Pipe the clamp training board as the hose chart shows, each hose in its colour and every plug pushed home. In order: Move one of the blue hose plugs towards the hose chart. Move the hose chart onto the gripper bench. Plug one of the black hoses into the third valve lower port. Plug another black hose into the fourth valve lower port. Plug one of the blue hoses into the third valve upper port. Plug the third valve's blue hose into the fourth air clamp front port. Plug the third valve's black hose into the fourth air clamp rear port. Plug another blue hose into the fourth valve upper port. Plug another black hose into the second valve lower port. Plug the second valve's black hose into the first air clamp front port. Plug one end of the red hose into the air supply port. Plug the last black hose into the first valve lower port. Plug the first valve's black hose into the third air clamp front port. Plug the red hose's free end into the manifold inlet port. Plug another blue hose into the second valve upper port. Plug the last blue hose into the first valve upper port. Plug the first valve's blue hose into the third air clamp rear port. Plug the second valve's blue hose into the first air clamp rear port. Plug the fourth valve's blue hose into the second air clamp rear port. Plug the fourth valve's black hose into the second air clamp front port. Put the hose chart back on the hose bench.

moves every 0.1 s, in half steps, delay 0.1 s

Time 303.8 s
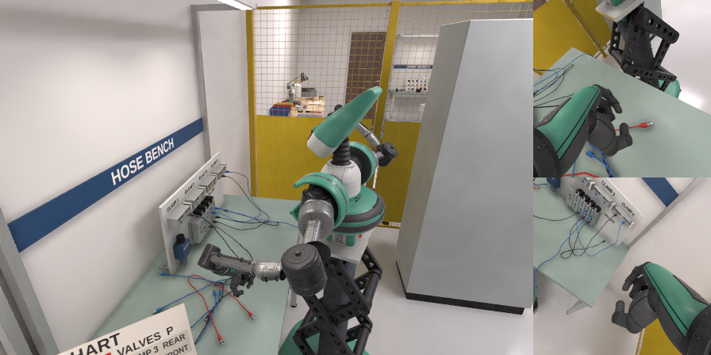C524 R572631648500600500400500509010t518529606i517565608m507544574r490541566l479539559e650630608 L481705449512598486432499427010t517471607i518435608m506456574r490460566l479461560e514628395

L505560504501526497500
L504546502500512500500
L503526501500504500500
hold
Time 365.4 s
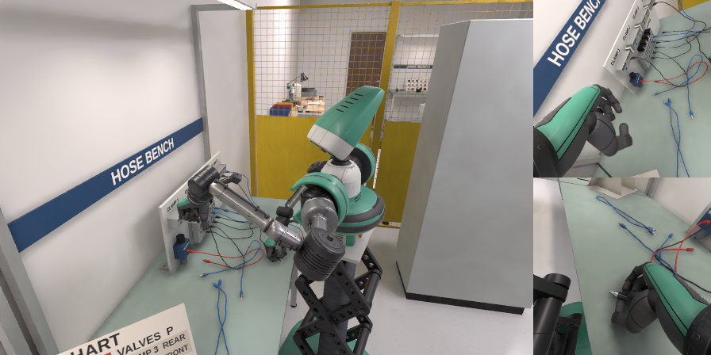C524 R513727523521593470420499440010t518529606i517565608m507544574r490541566l479539559e569659618 L448629443499600499556500417010t517471606i518435608m506456574r490460566l479461559e529616391

hold
Ri500495500
R500502498t499502501i500496501
R500496498t499502501i500496501
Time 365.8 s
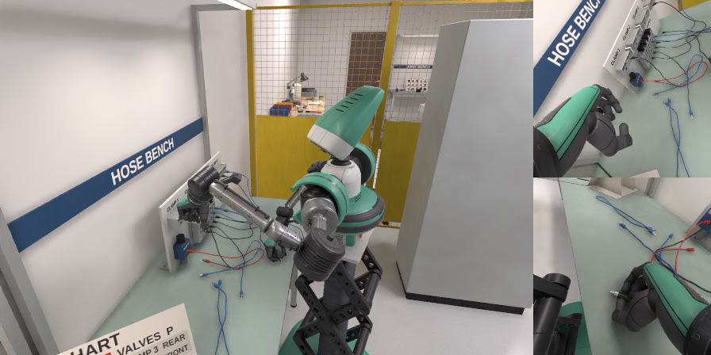C524 R513727523521593470420499440004t518533606i518560607m507544574r490541566l479539559e569659618 L448629443500600499556500417010t517471606i518435608m506456574r490460566l479461559e529616391

R502486499t499502500i500495500
R502468500t500503498i501495497m500500499r500500499
R500450500t501509494i502491493m500500497r500500497l500500498
R498438501t501508495i501493495e493468513
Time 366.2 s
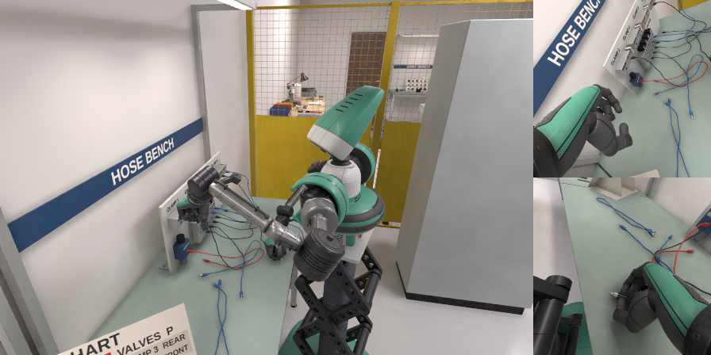C524 R513723522521593470420499440001t517534606i519556608m507544573r490541566l479539559e569657619 L448629443500600499556499417010t517471606i518435608m506456574r490460566l479461559e529616391

R498432501t501509496i501492496m500500497r500500497l501500497
R500450502m500500497r500500497
Rm500500497l501501498
Rt501509496m500500497r500500497l500500498
